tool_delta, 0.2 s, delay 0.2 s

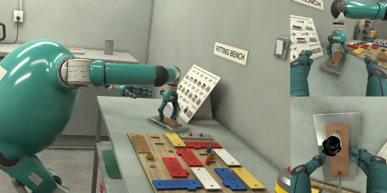R 177 541 1794, 0 100 0, 79 0 61, 61, tips 0 -40 146, 12 38 147, -12 38 147. L 32 454 1879, 84 8 -54, -54 0 -84, 126, tips 0 75 145, 12 -74 147, -12 -74 147. Base. Camera 583, 3 24 97, 99 -11 0

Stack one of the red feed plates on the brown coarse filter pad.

R500500496500500500508t500496500i500504500m500504500 B500500500
